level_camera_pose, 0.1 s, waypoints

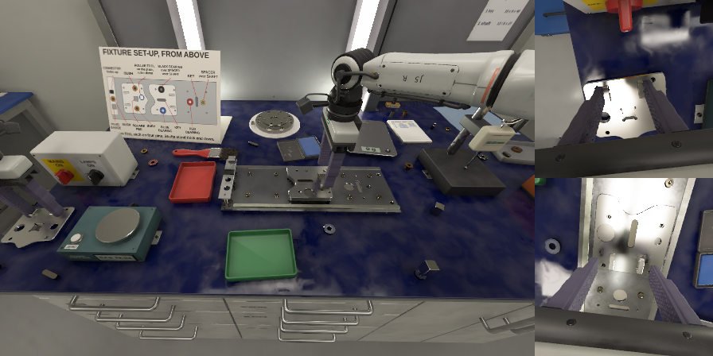R 156 407 424, 0 100 0, 0 0 100, 76. L -573 461 333, 0 100 0, 100 0 4, 58. Base. Head 0 46. Camera 486, 0 72 70, 100 0 0
R539602356500600500500500600076 L357615333500600500600500504058 B500500500 E500500

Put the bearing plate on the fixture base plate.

R541597347500600500491500600076 L357615333500600500600500505048 E496498
